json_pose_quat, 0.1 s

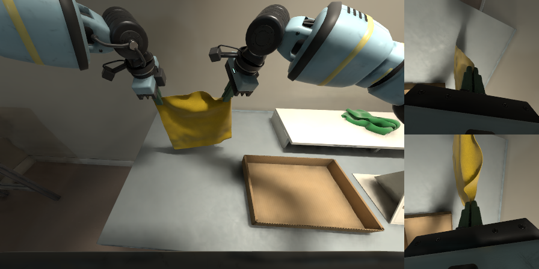R 582 -79 321, 32 25 -91, 91 18 37, 2. L 579 141 310, 33 -5 -94, 94 1 33, 2. Base. Head 0 46. Camera 166 0 571, 70 0 -72, 0 -100 0
{"right": {"position": [0.582, -0.079, 0.321], "rotation": [0.050, 0.609, 0.765, 0.203], "gripper": 0.002}, "left": {"position": [0.579, 0.141, 0.310], "rotation": [0.138, 0.698, 0.695, 0.099], "gripper": 0.002}, "base": [0.000, 0.000, 0.000], "head": [-0.001, 0.797]}

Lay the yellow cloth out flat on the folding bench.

{"right": {"position": [0.582, -0.076, 0.312], "rotation": [0.048, 0.629, 0.746, 0.212], "gripper": 0.000}, "left": {"position": [0.584, 0.146, 0.313], "rotation": [0.119, 0.699, 0.695, 0.124], "gripper": 0.005}}
